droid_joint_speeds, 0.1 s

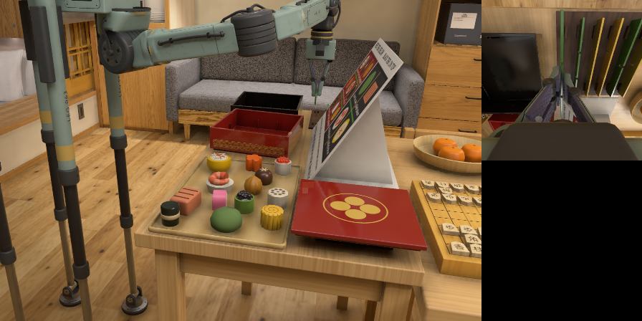R joints 18 100 -82 89 100 -98 -18, 714 253 855, 0 0 -100, 100 1 0, 3. Torso joints 559. Base. Camera 751 -1068 1133, -18 91 -37, 98 21 2

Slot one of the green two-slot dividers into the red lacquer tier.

[0.41, 0.03, 0.13, 0.42, 0.12, -0.08, 0.08, 1.00, 0.006, 0.000, 0.000, 0.00]
